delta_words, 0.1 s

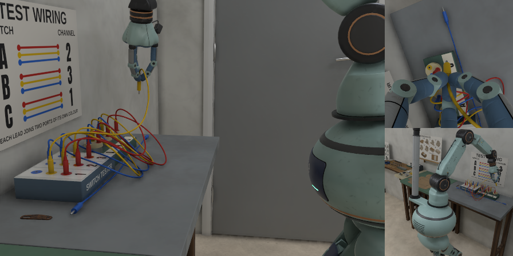R -147 94 1105, -9 96 25, 55 26 -79, 0, tips 0 -10 148, 6 4 148, -5 3 148. Base. Camera 308, 0 22 98, 100 0 0

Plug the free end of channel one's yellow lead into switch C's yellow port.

R left 61 down 16 away 8 tipnear 9 ccw 9 tipright 3t500508497i490494494m510495495 B500500500
